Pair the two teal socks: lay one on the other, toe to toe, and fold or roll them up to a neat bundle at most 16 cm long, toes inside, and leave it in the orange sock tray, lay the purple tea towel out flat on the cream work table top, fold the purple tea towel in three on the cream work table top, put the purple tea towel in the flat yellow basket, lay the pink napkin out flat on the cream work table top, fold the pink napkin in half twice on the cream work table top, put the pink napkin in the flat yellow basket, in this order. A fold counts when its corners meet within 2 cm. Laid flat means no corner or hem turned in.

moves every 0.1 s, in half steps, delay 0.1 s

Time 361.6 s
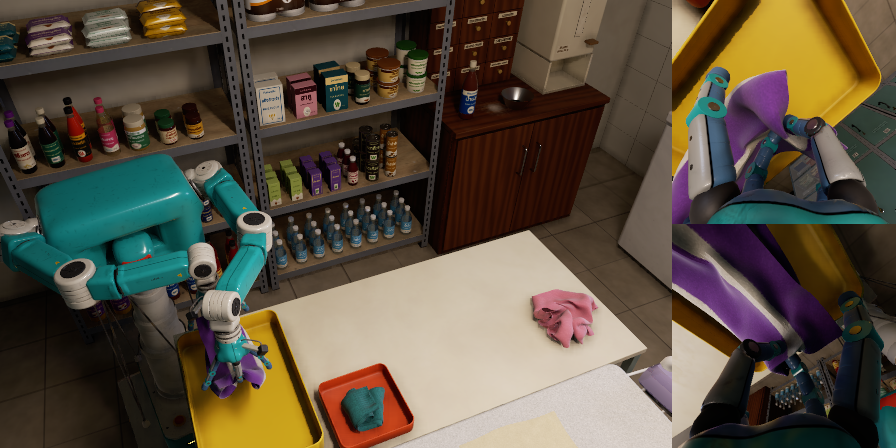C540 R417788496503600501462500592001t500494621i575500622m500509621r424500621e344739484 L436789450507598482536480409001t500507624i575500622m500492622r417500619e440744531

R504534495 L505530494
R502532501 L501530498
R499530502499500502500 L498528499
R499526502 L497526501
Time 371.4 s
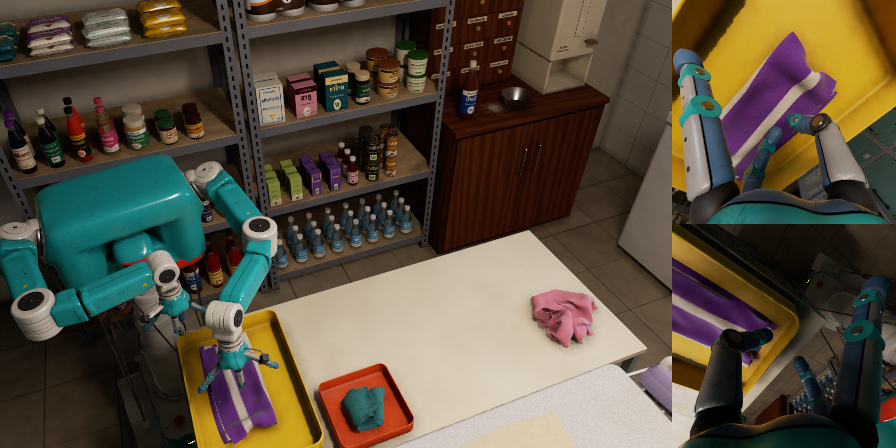C540 R386794498501600499487501599036t500475623i592500612m500524623r404500609e320742463 L434798458505599488536487408007t500510623i595500610m500489622r404500609e447749535

R442488497500516504500 L482498544509500504500r499500499
R444488496499516502500 L482500544509500504500r499500500
R447490495500518500500 L480502548509500504500
R448490493500520500500 L469504552509500504500
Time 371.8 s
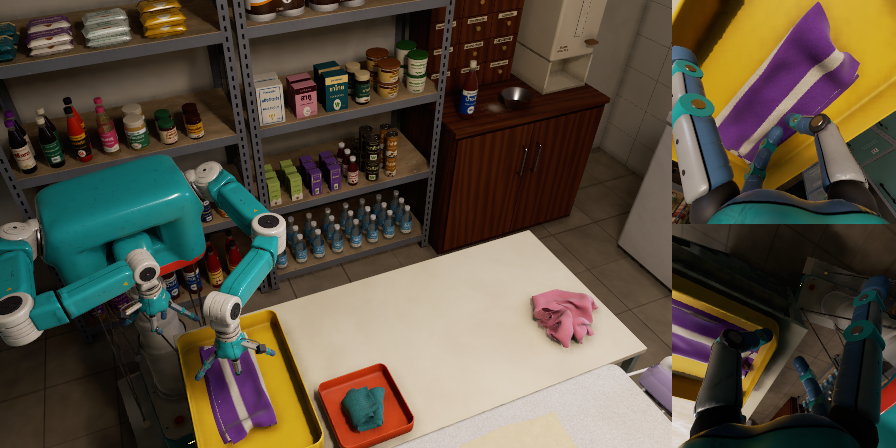C540 R375792497500600499498501600036t500475623i592500612m500524623r404500609e314741460 L431798466503600494537493407007t500511623i596500609m500489623r403500608e450749538

R448488493499520502500 L462506557509500504500
R447490495501518503500 L459512560511500505500
R447490495502518501500 L457514559512500503500
R448492493500520500500 L456514557512500503500
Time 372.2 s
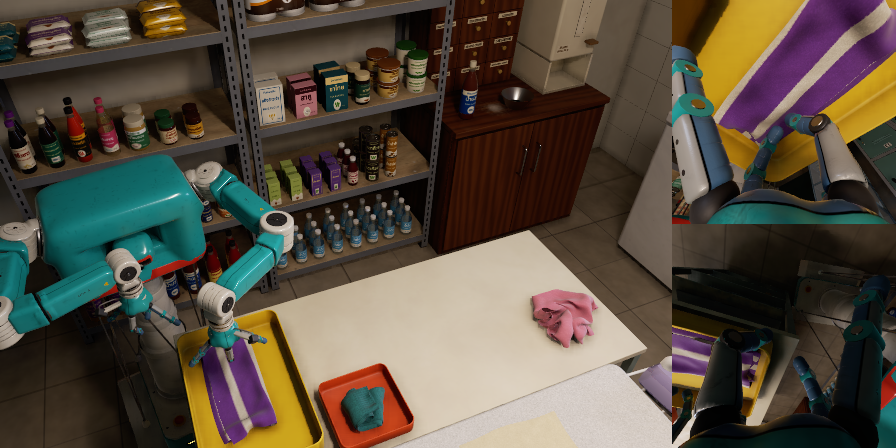C540 R362790496499600500514500599036t500475623i592500612m500524623r404500609e301740455 L422801480499600502537502407007t500511623i596500608m500490623r404500609e456752543

R450492494500520500500 L459516554509500504500
R452494493499520502500 L468518545509500504500
R453494491499520502500 L476518537509500504500
R451494491500520500500e450490494 L483520532507500503500
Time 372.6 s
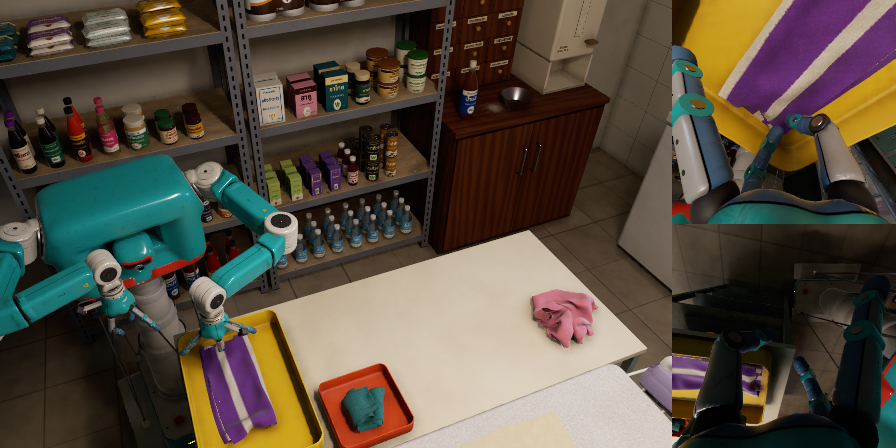C540 R352789494499600499529501596036t500475623i592500612m500524623r404500609e291739454 L414805490497600509537510407007t500511623i596500608m500490623r404500609e457755545

R452492493500518500500 L489522528505500503500e505524509
R457492493500518500500e452488500 L492524523505500503500
R460498490502518501500 L493528519505500503500
R469494490500514500500 L498514510502500501500
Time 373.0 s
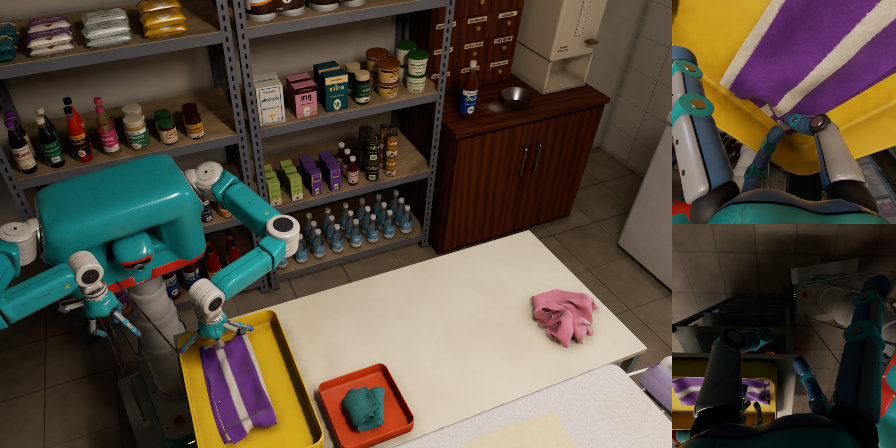C540 R342788492499600500542500591036t500475623i592500612m500524623r404500609e280737453 L412811496495599514536515408007t500511623i596500608m500490623r404500609e458761547

R476496495500508500500 L498512508502500501500
R487496499500504500500
R496498500 L499502502
hold
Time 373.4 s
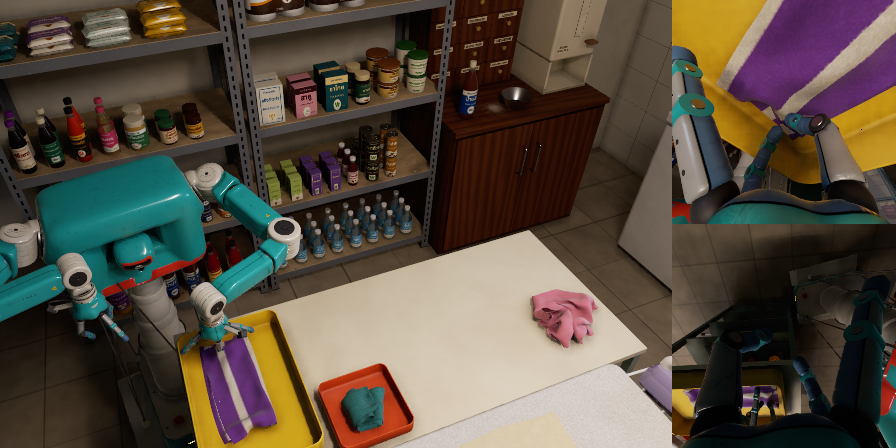C540 R338788491499600500547500588036t500475623i592500612m500524623r404500609e276737453 L412814497494599515536516408007t500511623i596500608m500490623r404500609e458762547

hold
L501500503
L503506504
L505510504
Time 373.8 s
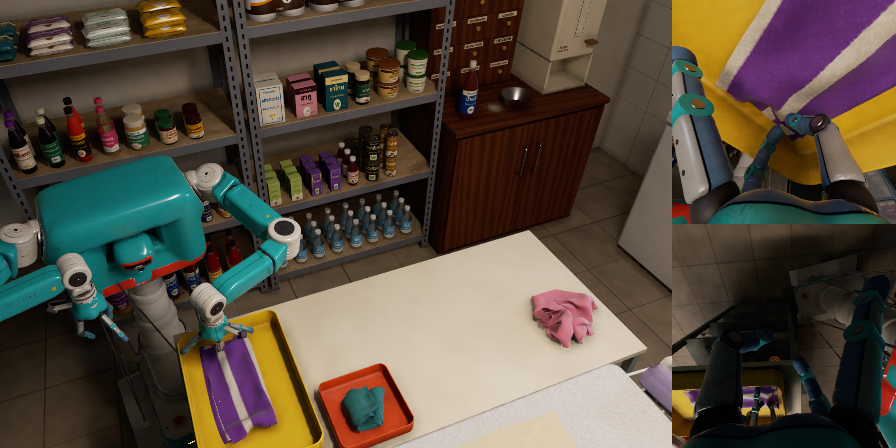C540 R338788491499600500547500588036t500475623i592500612m500524623r404500609e276737453 L412814497494599515536516408007t500511623i596500608m500490623r404500609e459762547

L506512505
L509512509
L511510510
L511508510
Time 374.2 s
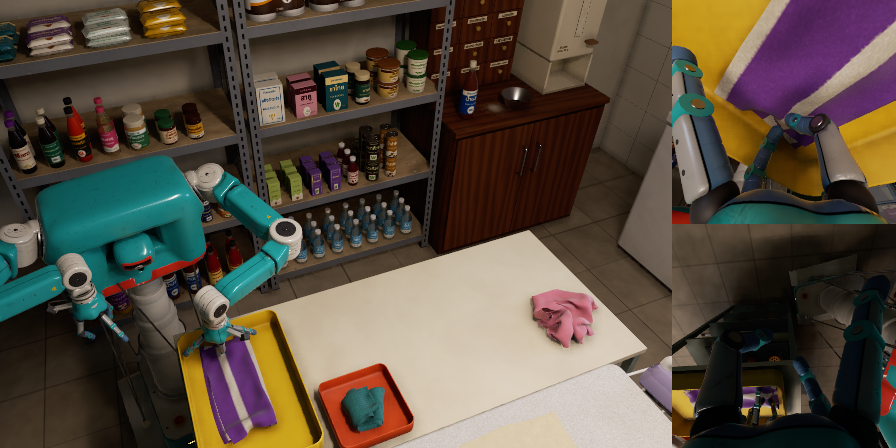C540 R338788491499600500547500588036t500475623i592500612m500524623r404500609e276737453 L414818498494599515536516408007t500511623i596500608m500490623r404500609e460764549

L512506508498502499500
L515504509
L517502510498500499500
L516500512
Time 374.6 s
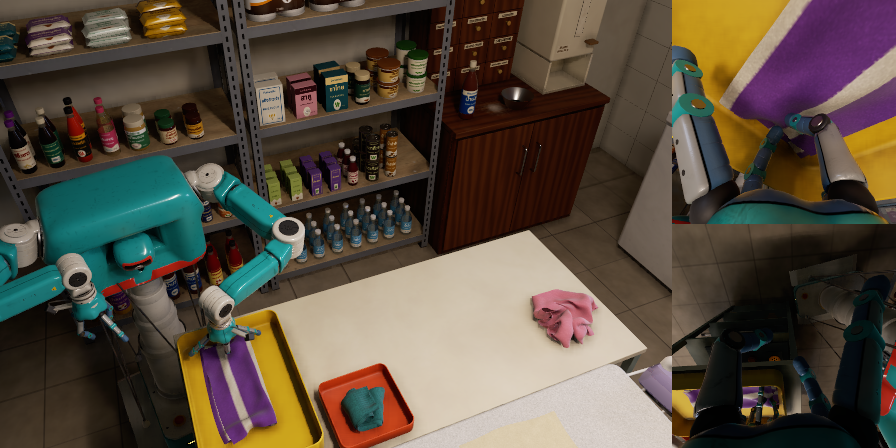C540 R338788491499600500547500588036t500475623i592500612m500524623r404500609e276737453 L417820500494599514536515408007t500510623i596500608m500490623r404500609e462764552

L515498511
L517498510
L517496510
L520496509
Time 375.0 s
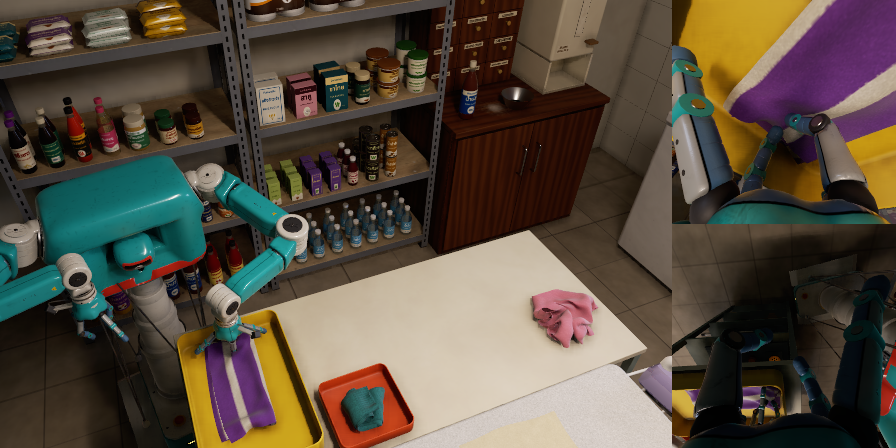C540 R338788491499600500547500588036t500475623i592500612m500524623r404500609e276737453 L420820502495599514536515408007t500510623i596500608m500490623r404500609e464764554

L518496508
L513496506
L508496506
L505498504
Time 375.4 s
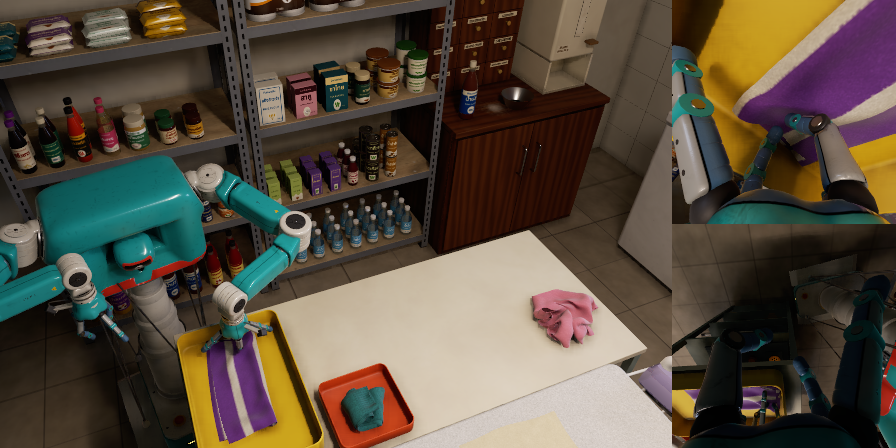C540 R338788491499600500547500588036t500475623i592500612m500524623r404500609e276737453 L424820503494599514536515408007t500510623i596500608m500490623r404500609e466764558

hold
hold
hold
L498498504496500498500
L500500504495500497500
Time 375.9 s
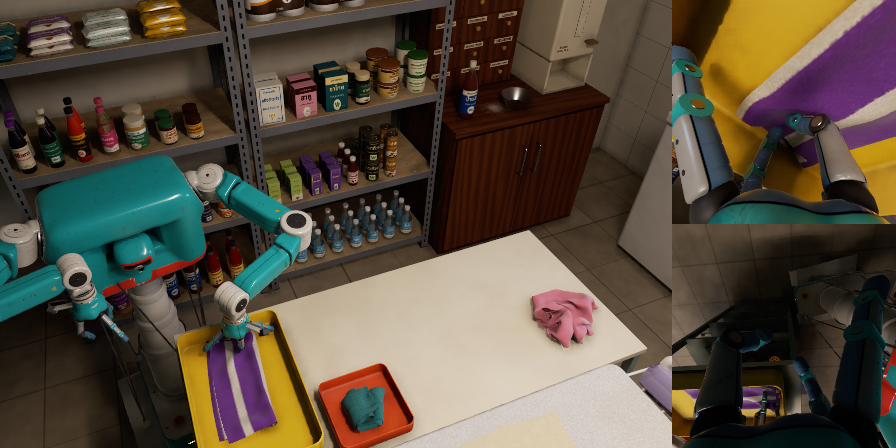C540 R338788491499600500547500588036t500475623i592500612m500524623r404500609e276737453 L425820504495599513536514408007t500510623i596500608m500490623r404500609e466764558

L502502505493500497500
L499502506493500497500
hold
hold
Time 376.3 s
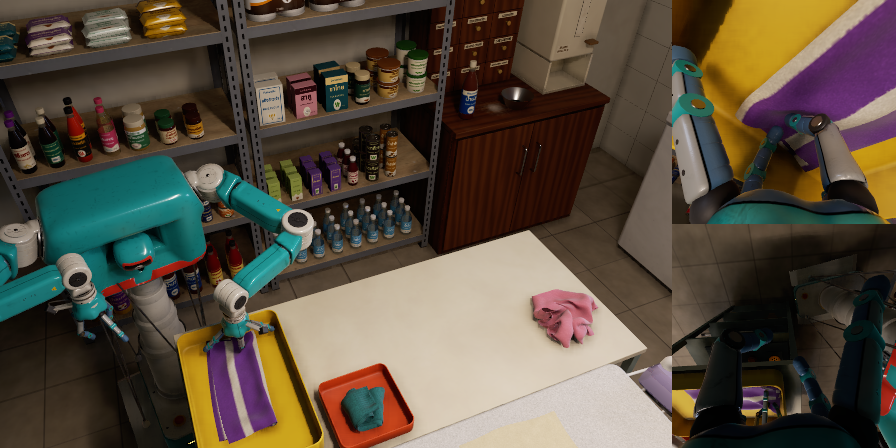C540 R338788491499600500547500588036t500475623i592500612m500524623r404500609e276737453 L425821504497600508536509407007t500510623i596500608m500490623r404500609e467764560

hold
hold
L498488499t500501500
L497478496
L497470492
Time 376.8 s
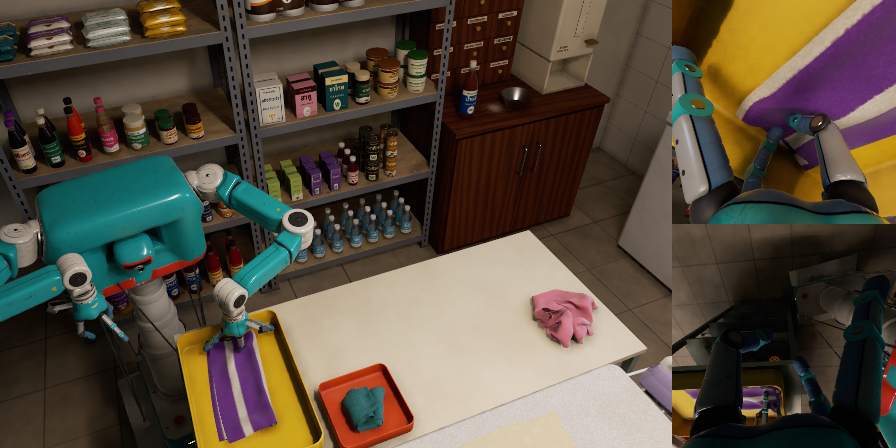C540 R338788491499600500547500588036t500475623i592500612m500524623r404500609e276737453 L425820504497600509536509407007t500511623i596500608m500490623r404500609e467764560

L495464491
L493458490498504499500
L493454488495510497500t500499500
L493454488495514497500
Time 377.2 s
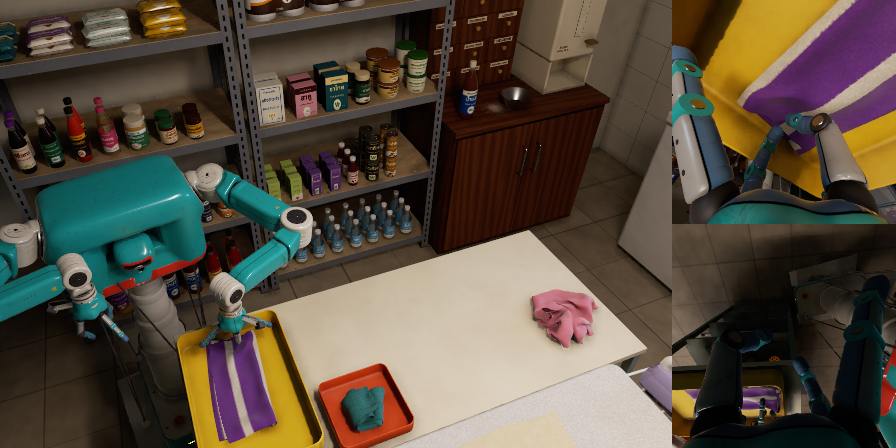C540 R338788491499600500547500588036t500475623i592500612m500524623r404500609e276737453 L423812501498600507533507406008t500511623i596500608m500490623r404500609e466759557

L493456488494514499500
L493460486492514498500
L493462486493514497500
L493468488495510497500
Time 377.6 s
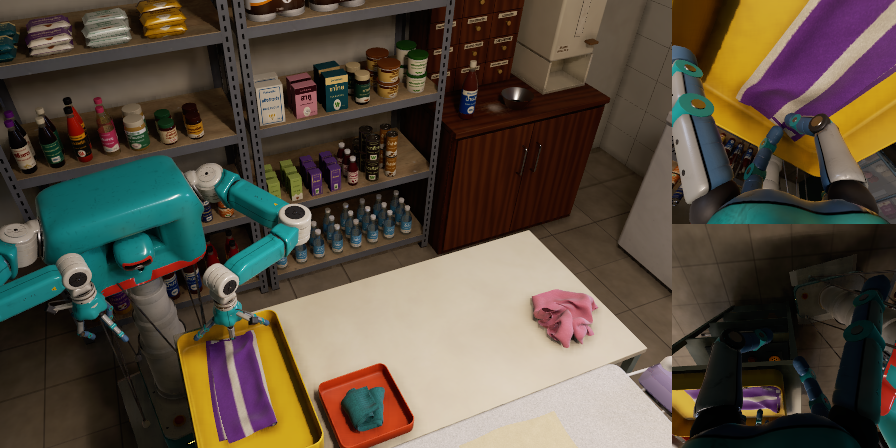C540 R338788491499600500547500588036t500475623i592500612m500524623r404500609e276737453 L422804498499600502524502403007t500510623i596500608m500490623r404500609e466756556

L493476490498506499500
L497486496
L498494499498502499500
L499496502
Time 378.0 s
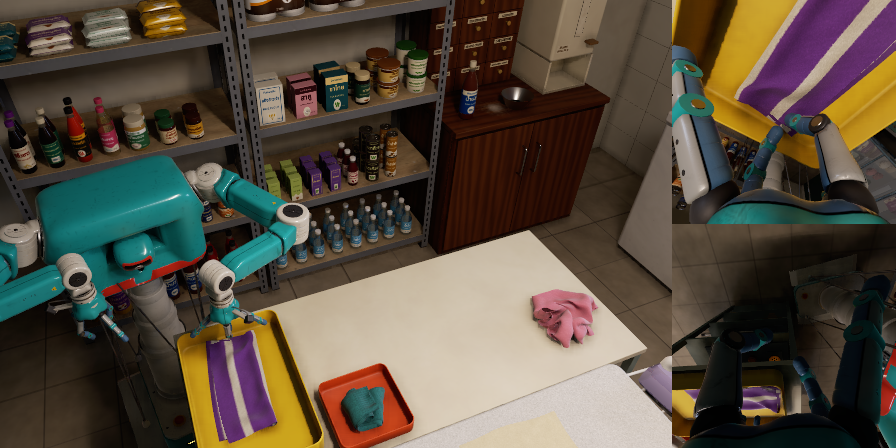C540 R338788491499600500547500588036t500475623i592500612m500524623r404500609e276737453 L421801496500600501520501402007t500510623i596500608m500490623r404500609e465753554

L499496502500500500500
L500496500
L501498487500498500500
L505500476498496499500
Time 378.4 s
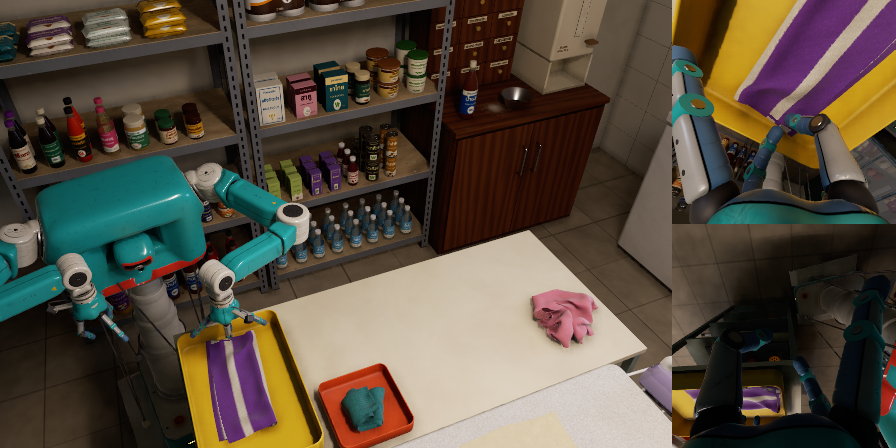C540 R338788491499600500547500588036t500475623i592500612m500524623r404500609e276737453 L422801495500600501520501402007t500510623i596500608m500490623r404500609e464753553

L508500460498492499500
L510498450497490501500
L509500442496492500500
L509500438496492498500
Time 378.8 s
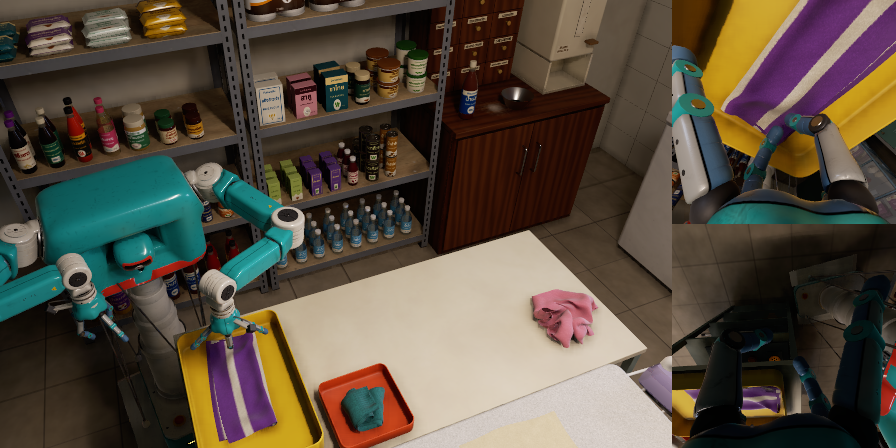C540 R338788491499600500547500588036t500475623i592500612m500524623r404500609e276737453 L423801486500600499525499403007t500510623i596500608m500490623r404500609e462753549

L510500436496490498500
L509502438496490498500
L509502442496492498500
L509500447496492498500
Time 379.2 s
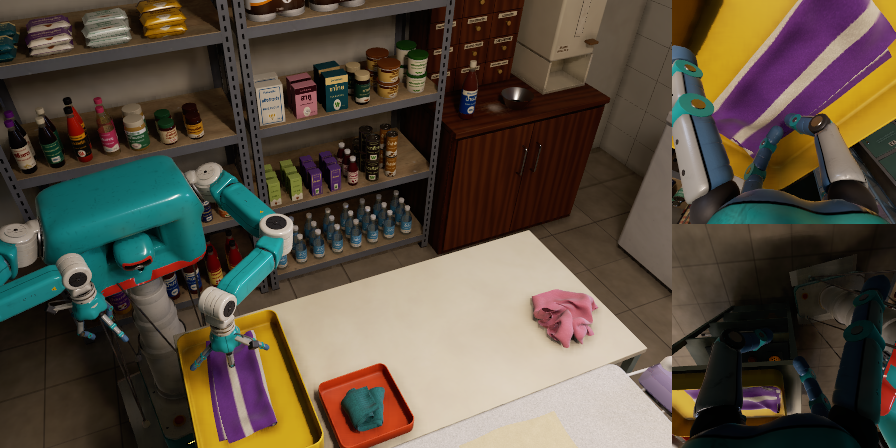C540 R338788491499600500547500588036t500475623i592500612m500524623r404500609e276737453 L426802472501600498532497405007t500510623i596500608m500490623r404500609e454753542

L508500460496492498500
L504500473
L501498487498498499500
hold
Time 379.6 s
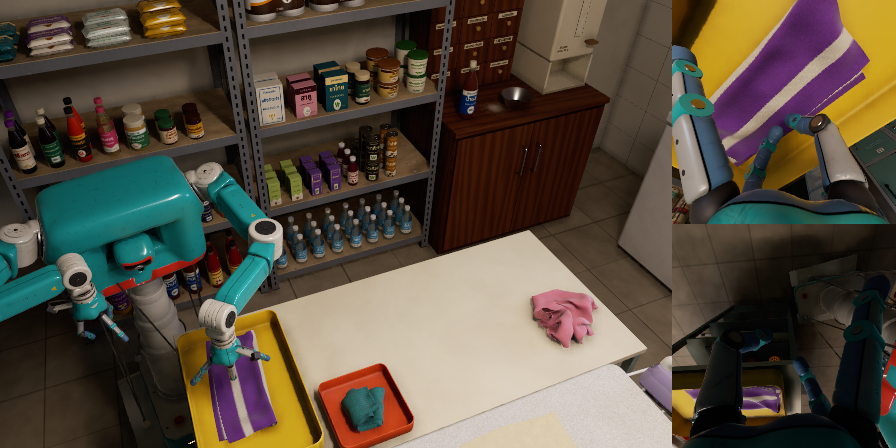C540 R338788491499600500547500588036t500475623i592500612m500524623r404500609e276737453 L427803464502600496536496407007t500510623i596500608m500490623r404500609e447753536

hold
L501498503
hold
hold
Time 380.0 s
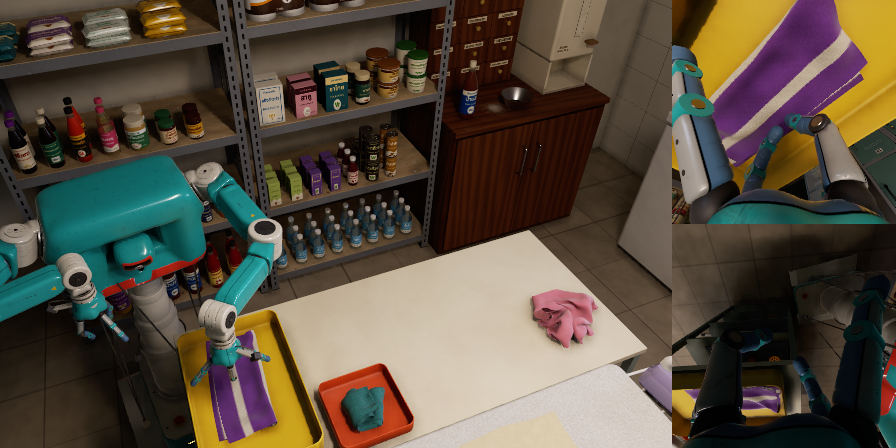C540 R338788491499600500547500588036t500475623i592500612m500524623r404500609e276737453 L427803464502600496536495407007t500510623i596500608m500490623r404500609e447753536

hold
L500498500
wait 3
L493496510500492500500t500508500m500492500
L488496521502486501500
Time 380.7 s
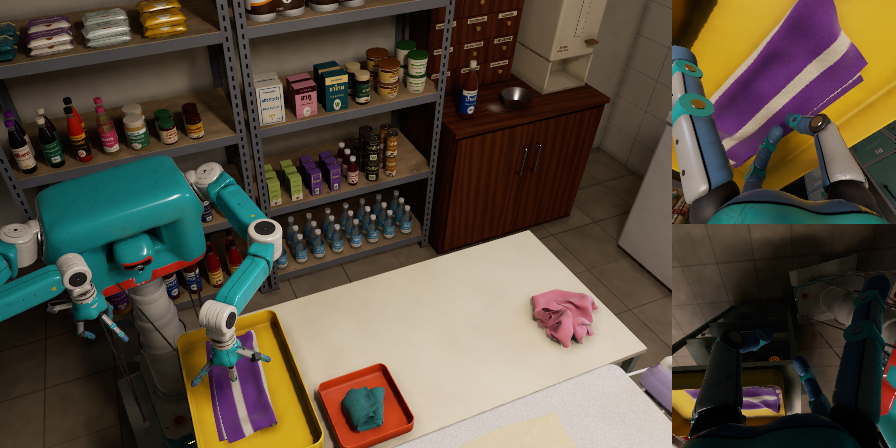C540 R338788491499600500547500588036t500475623i592500612m500524623r404500609e276737453 L427803464502600496536495407007t500510623i596500608m500490623r404500609e447753536

L485498533502478501500
L482500538501472503500t500503500
L480504539501470503500
L479504536504468502500
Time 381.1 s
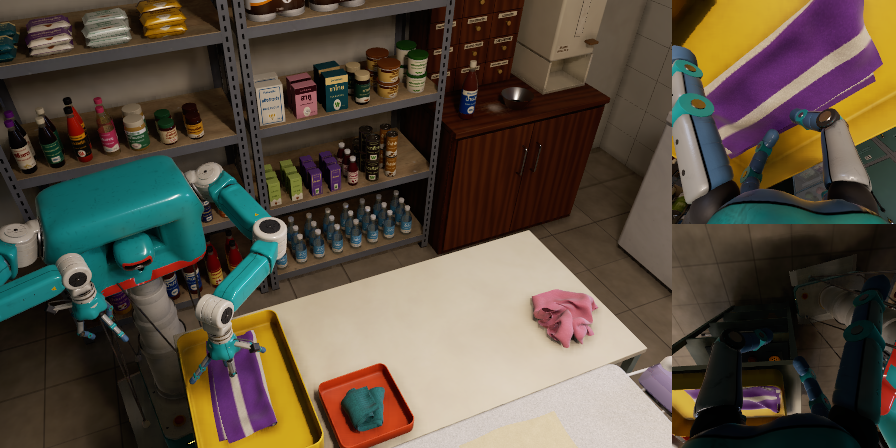C540 R338788491499600500547500588036t500475623i592500612m500524623r404500609e276737453 L424804470502600497550496414022t500518623i596500608m500482623r404500609e451754539

L479506535504468502500
L480508533503468504500
L481512531503468504500
L480516528504468502500
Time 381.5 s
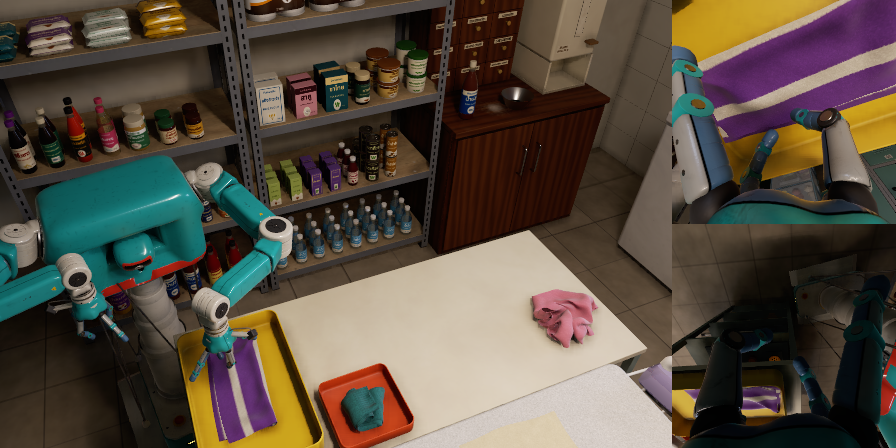C540 R338788491499600500547500588036t500475623i592500612m500524623r404500609e276737453 L420806478500600499572499430023t500519623i596500608m500482623r404500609e455757542

L482522525502472501500
L483528523500476500500
L488530516500482500500
L491522509500490500500
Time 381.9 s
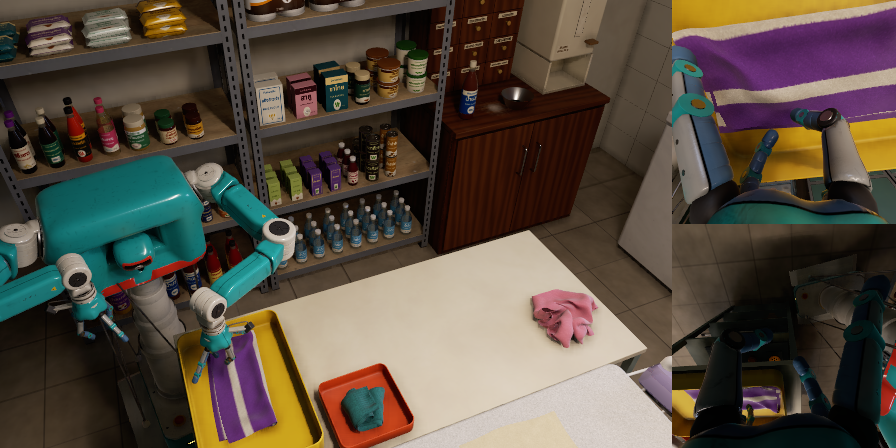C540 R338788491499600500547500588036t500475623i592500612m500524623r404500609e276737453 L416812483500600500584500446023t500519623i596500608m500482623r404500609e455761544

L493512506500496500500
L496502503500498500500
hold
hold
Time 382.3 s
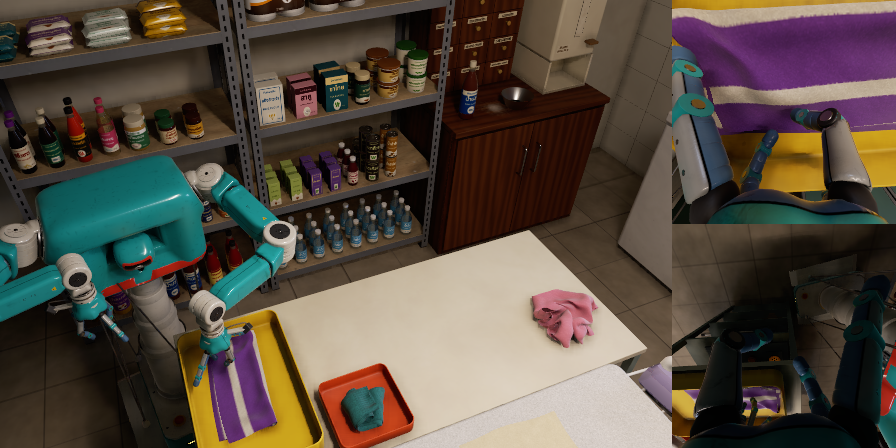C540 R338788491499600500547500588036t500475623i592500612m500524623r404500609e276737453 L415815484500600500586500449023t500519623i596500608m500482623r404500609e455762544

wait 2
L499494502
hold
L500494500
hold
L499496502
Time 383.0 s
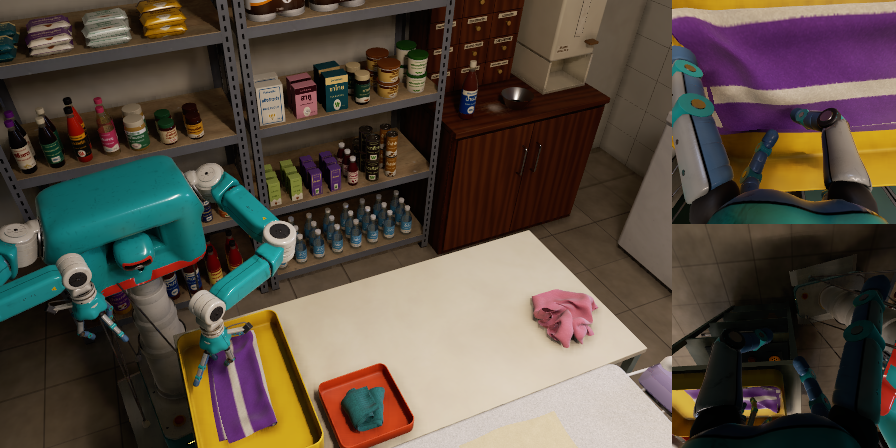C540 R338788491499600500547500588036t500475623i592500612m500524623r404500609e276737453 L415815483500600500586500449023t500519623i596500608m500482623r404500609e455762544

hold
L497504505500502500500
L497512507500504500500
L498516510500504500500
L498518510500506500500
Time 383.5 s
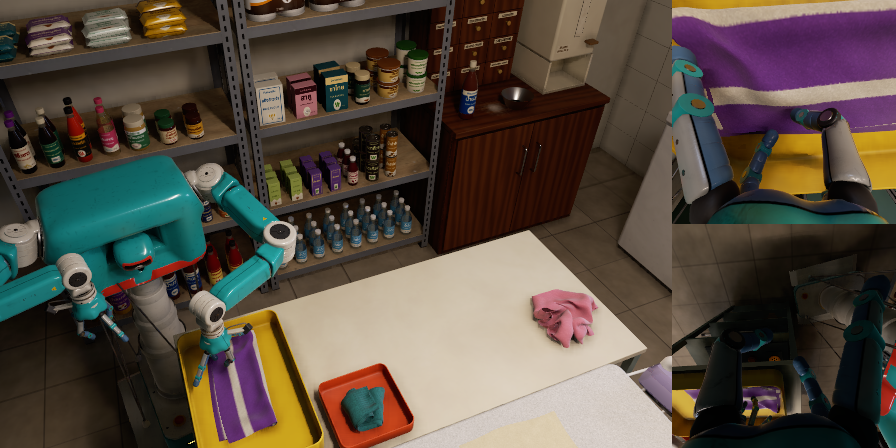C540 R338788491499600500547500588036t500475623i592500612m500524623r404500609e276737453 L415816484500600500585500448023t500519623i596500608m500482623r404500609e455763544

L497518507500506500500
L497514507500504500500
L497506505
hold
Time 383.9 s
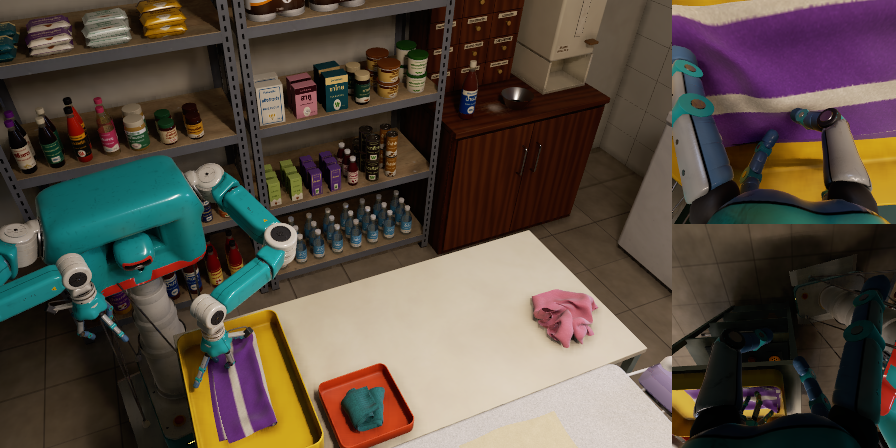C540 R338788491499600500547500588036t500475623i592500612m500524623r404500609e276737453 L414821486500600501583501445023t500519623i596500608m500482623r404500609e456765545

hold
Lt500496500m500504500
Lt500495500m500505500
Lt500495500m500505500
Lt500495500m500505500
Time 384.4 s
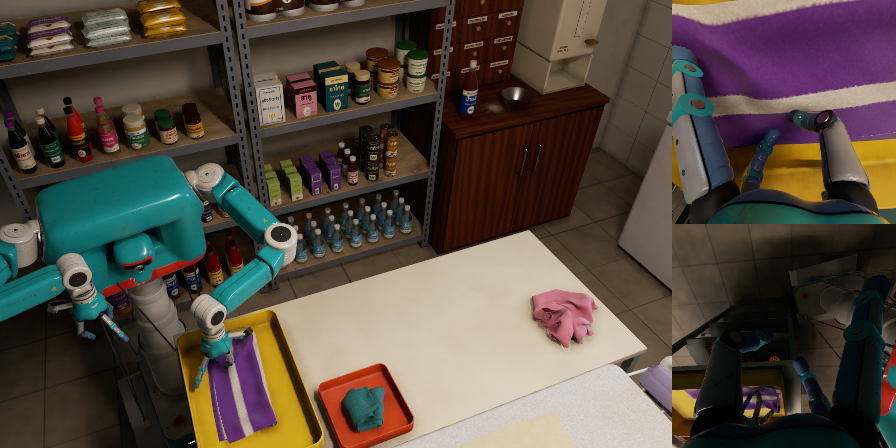C540 R338788491499600500547500588036t500475623i592500612m500524623r404500609e276737453 L414821486500600501583501445015t500514623i596500608m500486623r404500609e456765545

Lt500495500m500505500
Lt500495500m500505500
Lt500495500m500506500
Lt500495500m500506500
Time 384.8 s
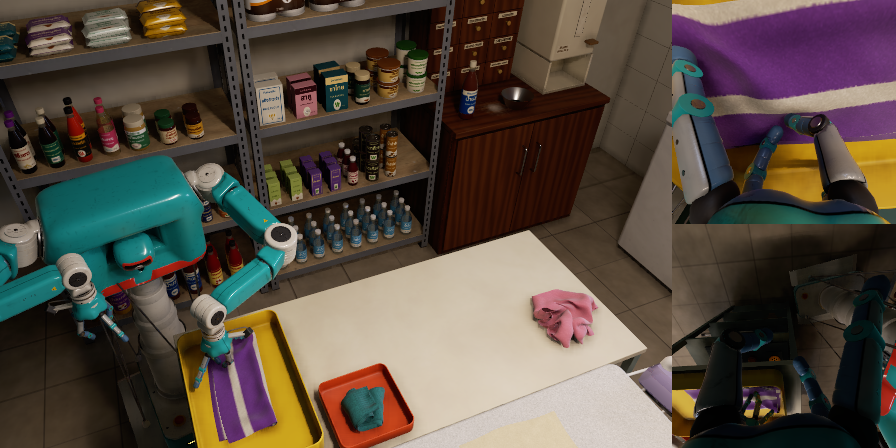C540 R338788491499600500547500588036t500475623i592500612m500524623r404500609e276737453 L414821486500600501583501445004t500508623i596500608m500491624r404500609e456765545

Lt500495500m500506500
Lt500495500m500507502
Lt500497499m500507499
Lt500492496i497500503m500512493r502500501
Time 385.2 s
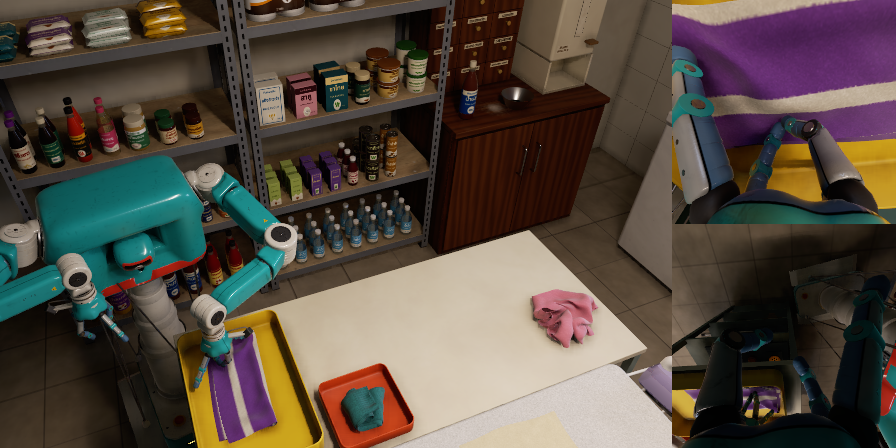C540 R338788491499600500547500588036t500475623i592500612m500524623r404500609e276737453 L414821486500600501583501445000t500505624i596500608m500495627r404500609e456765545

Lt500490494i495500504m500516491r505500504
Li495500504m500515493r505500504
Li495500504m500515493r505500504
Li495500504r505500504
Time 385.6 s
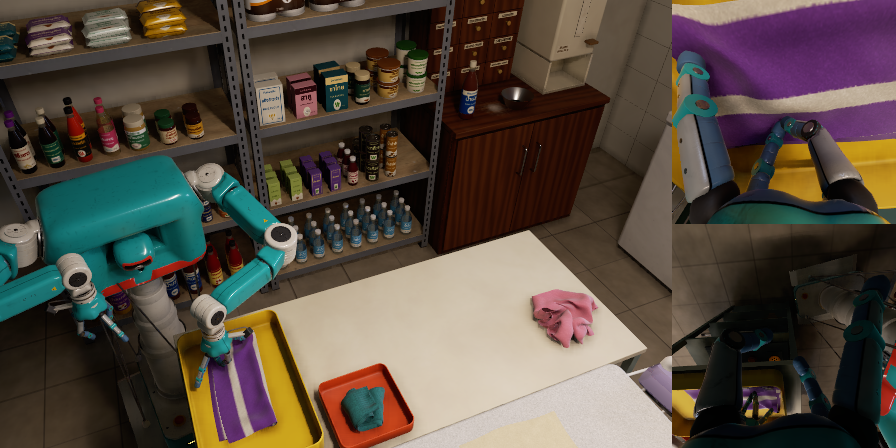C540 R338788491499600500547500588036t500475623i592500612m500524623r404500609e276737453 L414821486500600501583501445000t500504624i591500613m500496626r409500613e456765545

Li495500504r506500504
Li494500504r506500504
Li494500504r506500504
Lr506500503
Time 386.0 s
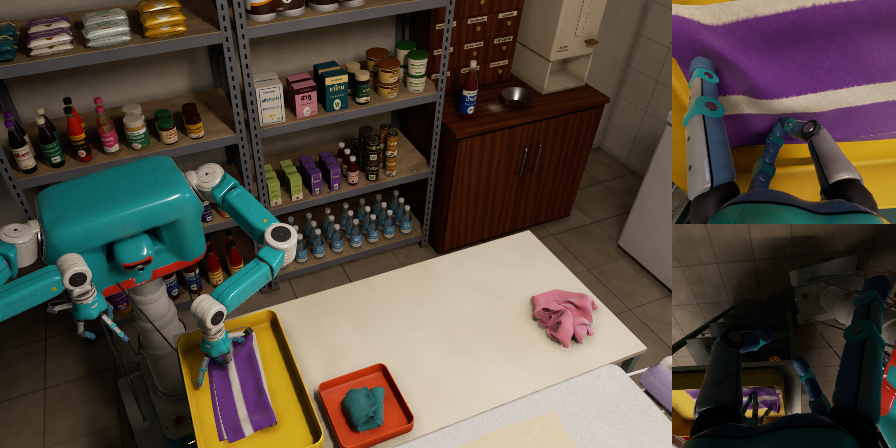C540 R338788491499600500547500588036t500475623i592500612m500524623r404500609e276737453 L414821486500600501583501445000t500504624i586500617m500496626r415500617e456765545

Li496500502r505500503
Lr504500502
Li498500501r504500502
Li497500501r502500501
Li497500502r502500501
Li497500501r502500501
Li497500501
